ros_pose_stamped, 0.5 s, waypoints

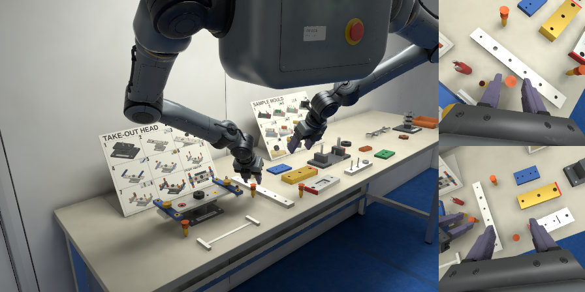R 341 -305 195, 53 0 -85, 0 -100 0, 66. L 399 -141 82, 39 -43 -81, -75 -67 0, 39. Base. Camera -585 478 618, 85 -42 -33, -45 -89 -3
right_pose: {position: {x: 0.3407, y: -0.3053, z: 0.1947}, orientation: {x: 0.962, y: 0.000, z: 0.273, w: 0.000}}
right_gripper: {position: 0.0657}
left_pose: {position: {x: 0.3985, y: -0.1411, z: 0.0822}, orientation: {x: 0.869, y: -0.389, z: 0.279, w: 0.125}}
left_gripper: {position: 0.0394}
base: {forward: 0.0000, left: 0.0000, turn_left: 0.000}

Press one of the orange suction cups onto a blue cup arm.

right_pose: {position: {x: 0.3407, y: -0.3052, z: 0.1947}, orientation: {x: 0.962, y: 0.000, z: 0.273, w: 0.000}}
left_pose: {position: {x: 0.4008, y: -0.1416, z: 0.0718}, orientation: {x: 0.868, y: -0.390, z: 0.280, w: 0.124}}
base: {forward: 0.0000, left: 0.0001, turn_left: 0.000}
